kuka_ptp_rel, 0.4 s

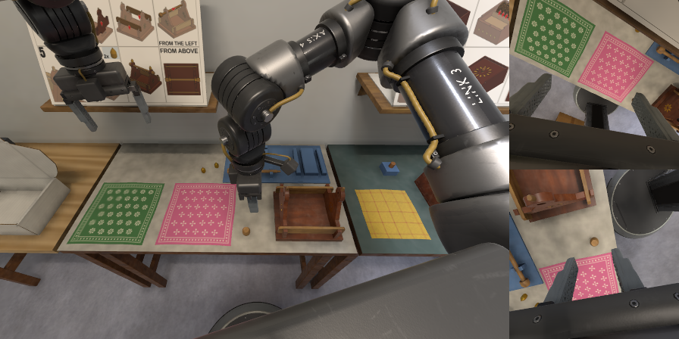R joints 111 10 -107 122 -70 16 127, 390 -89 207, -8 -6 -100, -96 28 5, 47. L joints 122 15 -115 76 -83 34 146, 590 183 352, 0 0 -100, 0 -100 0, 110. Torso joints 756. Base. Head -15 50. Camera 125 -19 647, 62 -17 -77, -26 -97 0

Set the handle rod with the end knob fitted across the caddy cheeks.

R: PTP_REL {A1 1.95, A2 -8.64, A3 -3.33, A4 -6.68, A5 0.41, A6 2.89, A7 0.45}
R: GRIP(50.0)
L: PTP_REL {A1 -0.13, A2 -0.21, A3 -0.13, A4 -0.34, A5 0.04, A6 0.05, A7 -0.15}
